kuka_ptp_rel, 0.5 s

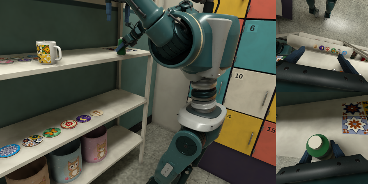R joints 124 29 -126 110 62 -46 82, 561 -82 1138, 70 19 -69, 26 -97 0, 55. L joints 140 27 -109 91 -46 97 -121, 403 109 1311, 0 0 -100, 0 100 0, 110. Torso joints 478. Camera -219 771 1302, 54 -76 -36, -79 -60 7

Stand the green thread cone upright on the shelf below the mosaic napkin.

R: PTP_REL {A1 2.28, A2 0.95, A3 0.97, A4 0.98, A5 3.26, A6 -1.03, A7 -2.15}
R: GRIP(45.2)
